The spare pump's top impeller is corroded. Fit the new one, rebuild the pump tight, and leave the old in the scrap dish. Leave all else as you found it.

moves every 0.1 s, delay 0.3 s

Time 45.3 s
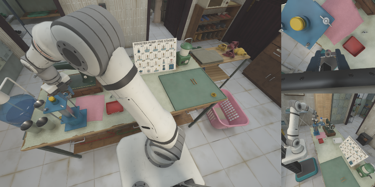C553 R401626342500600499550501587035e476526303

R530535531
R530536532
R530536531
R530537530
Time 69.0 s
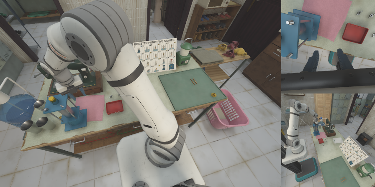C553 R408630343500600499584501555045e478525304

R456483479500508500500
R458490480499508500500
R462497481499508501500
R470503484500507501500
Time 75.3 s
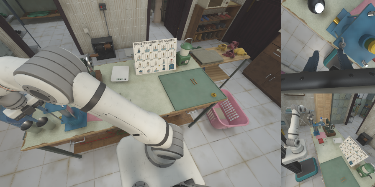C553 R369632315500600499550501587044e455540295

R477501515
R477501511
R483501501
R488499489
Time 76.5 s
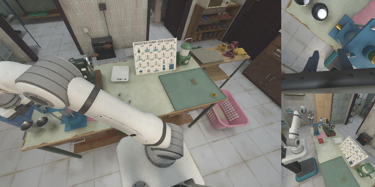C553 R363632315500600499550501587045e449546295

R511500517
R507500518
R500500515
R486500515
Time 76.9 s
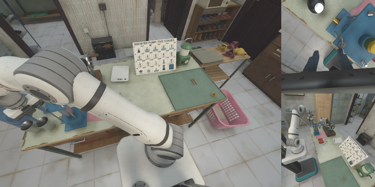C553 R370632316500600499550501587044e455540295

R476501516
R476501512
R483501502
R489499489
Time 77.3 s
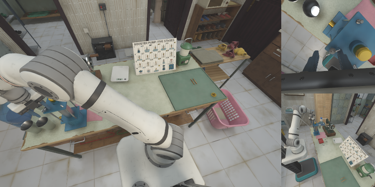C553 R367632322500600499550501586045e453542298

R490498482
R494499482
R501499485
R514499485
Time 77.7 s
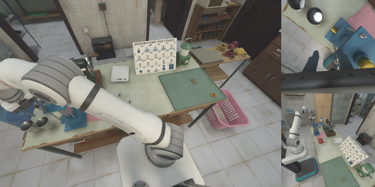C553 R360632321500600499550501587045e448548299

R524499485
R523499491
R517499499
R511500510
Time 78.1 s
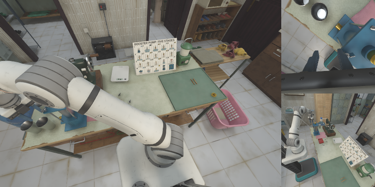C553 R364632314500600499550501587045e451544294

R510501516
R506500517
R501500514
R497500508
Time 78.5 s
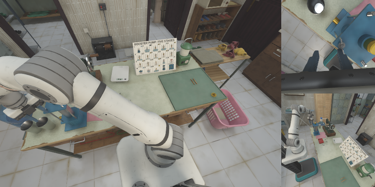C553 R369632316500600499550501587044e455540295

R497500504
R501499506
R505500509
R500500509
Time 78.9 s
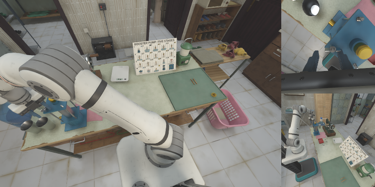C553 R370632320500600499550501587045e455541297

R493500507
R493500504
R497500501
hold
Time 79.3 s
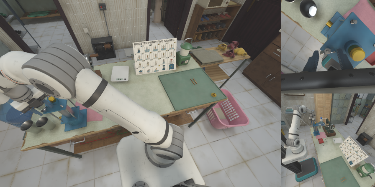C553 R370632324500600499550501587045e455541299

hold
R500501500500495500500
R500500500500491500460
R501500500500493500460
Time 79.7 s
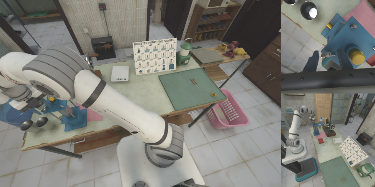C553 R368632324500600499550501587045e453542299

R500500500500498500460
R500500500500500500464
hold
R500498500
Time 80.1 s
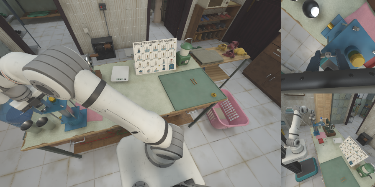C553 R368632324500600499542501591036e453542299

R500497500
R500495500
R500495500
hold
hold
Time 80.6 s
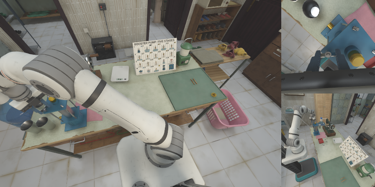C553 R368632324500600499543501590035e453542299

hold
R500491500
R501481500
R502473500
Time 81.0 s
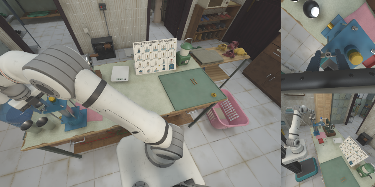C553 R368631324500600499543501590035e454542299

R505473502
R513478504
R523485506
R533492508
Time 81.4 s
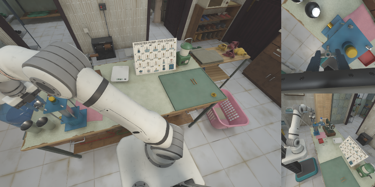C553 R369622324500600499543501590035e456540299

R539499511
R544510513
R548518516
R550524516
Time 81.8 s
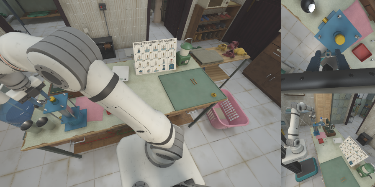C553 R379617327500600499543501590035e464533298

R549527516
R547531514
R545533514
R545534514
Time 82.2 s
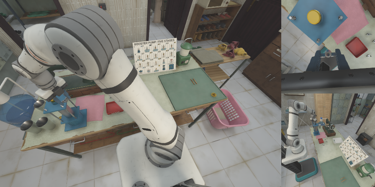C553 R399625334500600499543501590035e475526300

R545534515
R544534515
R544534514
R544534514
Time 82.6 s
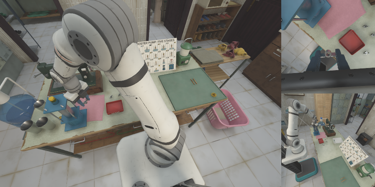C553 R419640340500600499543501590035e482523302

R545533515
R545533515
R544534515
R542534513
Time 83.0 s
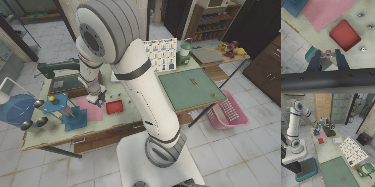C553 R437654347500600499543501590035e485523308

R542533512
R543533512
R544534512
R541534512
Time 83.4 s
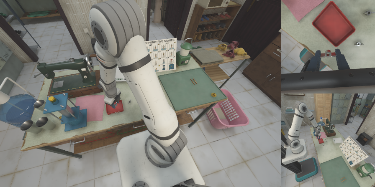C553 R456669352500600499543501590035e486527319

R536531511
R526527508
R516524505
R507520503
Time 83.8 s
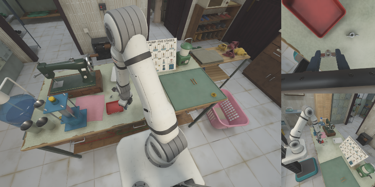C553 R473683358500600499543501590035e488534333

R503517502
R501513501
R500510500
R499508500
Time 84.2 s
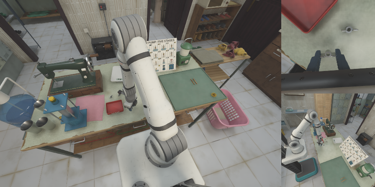C553 R480693360500600499543501590035e488542343

R500506500
R500503500
hold
hold
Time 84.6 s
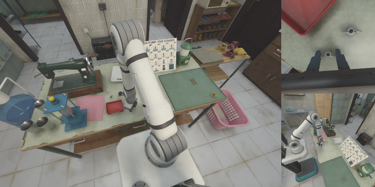C553 R480697360500600499543501590035e487546347

R500501500500500500514
R500501500500500500510
hold
R500500500
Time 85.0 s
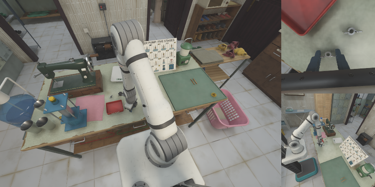C553 R480698360500600499543501590035e486547347

hold
hold
hold
hold
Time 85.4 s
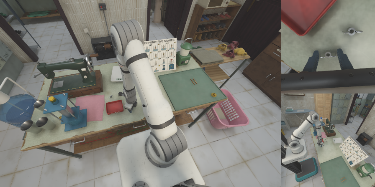C553 R480698360500600499543501590045e486547347

hold
R500492500
R500482501500500500507
R500471500500498500500
R499464499500495500500
R493460498500493500500
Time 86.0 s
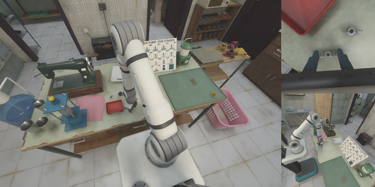C553 R480697360500600499543501590045e487546346

R486460497500493500500
R475461494500494500500
R466464491499493500500
R459468490499493500500
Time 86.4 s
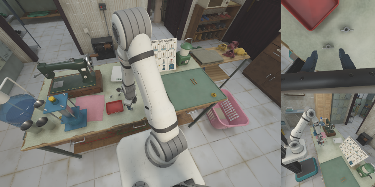C553 R478683360500600499537501593052e492535336

R456472490500493500500
R455473490500493500500
R455474490500493500500
R454474490500493501500
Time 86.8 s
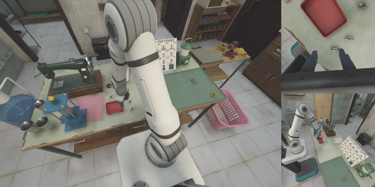C553 R465667356500600499528501596052e492526322

R454474490499493501500
R454472490499493500500
R453472491500494500500
R452473491500494501500
